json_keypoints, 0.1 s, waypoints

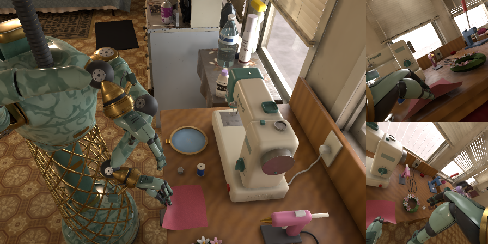R 455 -13 314, 0 0 -100, 100 0 0, 81, tips 13 -10 103, 18 89 104, 3 90 105. L 469 34 36, 57 5 -82, -61 -64 -47, 0, tips 12 -36 105, 13 -47 106, 6 -37 59. Camera 767 -274 808, -44 56 -70, 77 64 2
{"right": {"points": [455.2, -13.1, 434.1, 404.7, -13.1, 314.2, 505.3, -13.1, 314.0], "thumb": [12.6, -10.3, 103.3], "index": [17.8, 89.0, 104.3], "middle": [3.4, 89.6, 105.3]}, "left": {"points": [400.1, 27.1, 134.4, 462.6, 27.3, 31.4, 474.7, 40.1, 40.8], "thumb": [12.3, -36.3, 105.4], "index": [13.1, -47.4, 106.5], "middle": [5.5, -37.5, 58.9]}}

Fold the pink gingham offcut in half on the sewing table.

{"right": {"points": [455.0, -12.9, 434.2, 404.5, -13.0, 314.3, 505.1, -13.0, 314.2]}, "left": {"points": [426.0, 54.2, 153.9, 472.8, 37.9, 44.2, 486.0, 52.4, 49.5], "thumb": [13.7, -53.1, 99.8], "index": [15.6, -31.1, 100.5], "middle": [5.4, -37.4, 56.4]}}
